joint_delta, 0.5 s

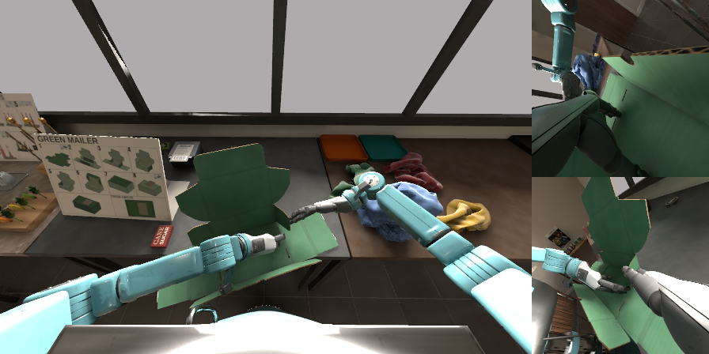R joints 34 36 -41 77 108 -88 3, 337 -147 949, -85 44 -29, 52 74 -42, 24, tips 53 103 78, 27 138 100, 5 147 110. L joints 25 30 -70 117 10 -53 -9, 340 13 866, 44 6 -90, -19 98 -3, 96, tips 17 11 122, 21 -101 126, 3 -116 122. Torso joints 399. Base. Head 0 49. Camera 117 1 1453, 66 0 -75, 0 -100 0

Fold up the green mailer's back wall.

R456593531575480508416499t500500500i501501499m500500500 L501498493483503500494489t502497500i504511502m501509503 B500500500 E501500
